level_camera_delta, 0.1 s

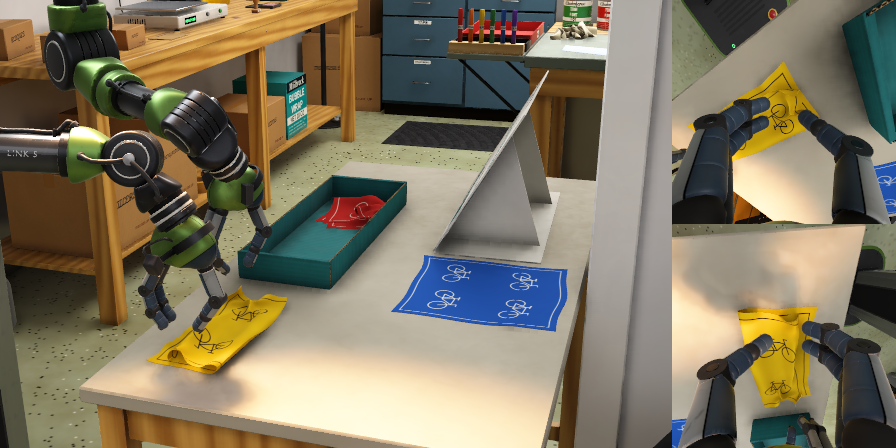R -216 553 1172, -7 100 6, -95 -8 31, 32, tips 0 -21 145, 12 28 146, -12 27 146. L -165 543 1363, -6 100 -4, 82 7 57, 31, tips 0 25 145, 12 -23 147, -12 -24 146. Base. Camera 621, 0 34 94, 100 1 0

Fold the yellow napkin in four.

R493497501499501499484t500509497i500490498m500490498 L493498503501525498501t500500500i500500500m500500500 B500500500
